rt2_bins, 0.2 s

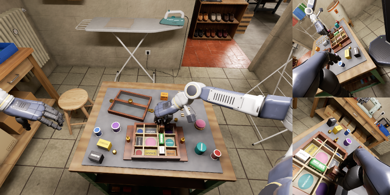R 472 -114 106, 0 0 -100, 10 99 0, 9, tips 15 30 124, 15 63 125, 7 45 62, -10 42 56, -22 41 51. L 430 364 211, 0 0 -100, 3 100 0, 96, tips 15 12 123, 21 -106 124, 4 -106 125, -13 -107 122, -28 -104 102. Base. Camera 113 -6 696, 67 -6 -74, -9 -100 0

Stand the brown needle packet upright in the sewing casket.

0 128 128 127 128 128 128 255 128 128 128 128 128 128 128 128 128 128 128 128 128 128 128 128 128 128 128 128 128 0 128 128 128 128 128 128 128 128 128 128 128 128 128 128 128 128 128 128
